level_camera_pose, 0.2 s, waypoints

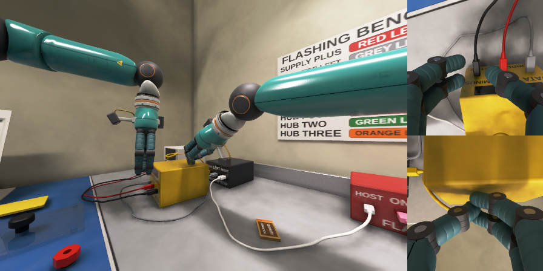R -32 68 417, -50 57 65, -79 0 -61, 0, tips 0 -3 144, 12 3 145, -12 3 146. L -151 80 343, -4 100 -5, -41 3 91, 21, tips 0 19 145, 12 -18 146, -12 -18 146. Base. Head 36 0. Camera 187, 0 0 100, 100 0 0
R492517354450557565421500439000t500500500i500500500m500500500 L462520336496600495459503591021t500500500i500500500m500500500 B500500500 E500500

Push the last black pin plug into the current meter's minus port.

R492518354450557565421500439000t500509495i500494498m500491496 Lt500501500
